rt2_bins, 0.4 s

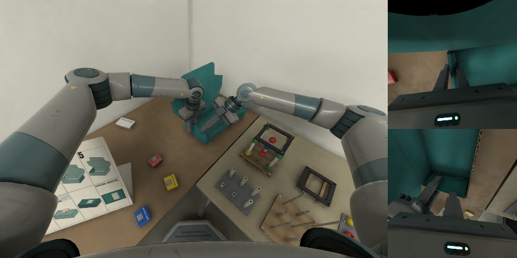R 574 -68 93, -7 63 -77, -82 -48 -31, 0. L 629 -8 38, 5 4 -100, 65 -76 0, 22. Base. Head -2 50. Camera 133 -4 626, 64 -2 -77, -4 -100 0

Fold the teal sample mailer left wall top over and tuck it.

0 127 120 136 128 128 128 255 128 128 128 128 128 128 212 128 128 128 128 128
